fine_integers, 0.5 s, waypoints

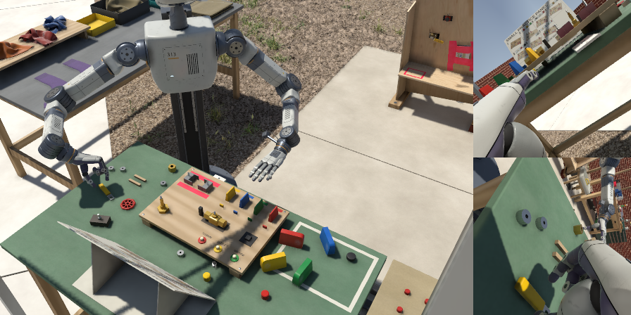R 500 -384 885, 43 25 -87, -50 87 0, 25, tips 15 17 125, 15 72 126, 6 43 74, -10 40 67, -21 39 60. L 533 246 790, 39 -39 -83, -59 59 -55, 96, tips 17 31 114, 27 -143 97, 4 -154 102, -17 -145 97, -38 -123 85. Base. Camera 1772 -57 2013, -75 12 -65, 18 98 -3
49972,-38370,88456,-6750,25417,1804,2530,1482,1729,12481,1513,7172,12552,608,4346,7407,-959,4028,6656,-2143,3916,5978,53306,24593,79040,-10749,25989,-7824,9600,1692,3113,11372,2689,-14312,9660,435,-15352,10155,-1742,-14471,9719,-3804,-12305,8487,0,0,0

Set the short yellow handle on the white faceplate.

49972,-38370,88256,-6753,25420,1778,1861,1473,2297,12437,1500,7029,12548,590,4334,7426,-964,4033,6650,-2084,3864,6009,53313,24641,79123,-10751,25984,-7796,9600,1739,3096,11411,2656,-14266,9666,478,-15392,10133,-1745,-14482,9705,-3820,-12409,8421,13,9,0
